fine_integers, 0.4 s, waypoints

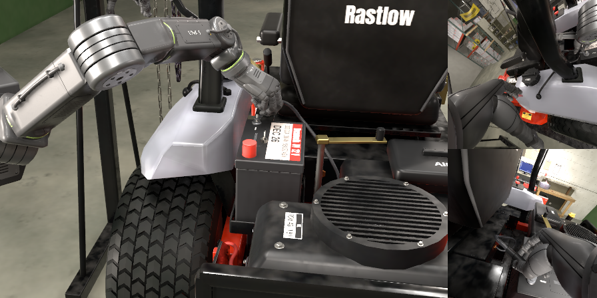R 579 -358 1325, 30 23 -93, 54 -84 -3, 9, tips 15 31 103, 15 54 106, 3 51 105, -9 39 97, -13 23 59. L 404 -80 1496, 0 0 -100, -100 0 0, 81, tips 13 10 103, 18 -89 104, 3 -90 105, -11 -90 102, -24 -88 86. Camera -148 -1189 1780, 53 72 -45, 81 -59 0
57917,-35759,132521,-28421,-8162,-5403,946,1523,3065,10343,1526,5435,10568,306,5107,10526,-903,3880,9745,-1316,2339,5943,40379,-8036,149557,-22214,22214,46,8060,1262,1032,10331,1775,-8902,10426,331,-8951,10525,-1056,-9012,10209,-2365,-8786,8575

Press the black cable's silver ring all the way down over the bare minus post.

57919,-35765,131767,-28531,-8047,-5553,0,1448,4636,9696,1635,4413,10282,407,4521,10197,-927,4115,9867,-1307,2334,5967,40390,-8033,149546,-22214,22215,20,8060,1262,1032,10331,1775,-8902,10426,331,-8951,10525,-1056,-9013,10209,-2365,-8787,8575
